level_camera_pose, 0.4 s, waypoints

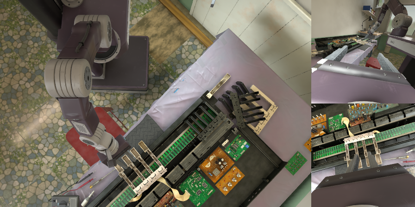R -97 962 -110, 37 82 -44, -76 0 -64, 32. L 187 879 552, -34 7 -94, -94 9 34, 110. Camera 1098, 1 99 13, 100 -1 0
R476740223537582456424500436032 L547720388466507406406509534110

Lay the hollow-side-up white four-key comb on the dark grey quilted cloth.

R482758212537582456424500436032
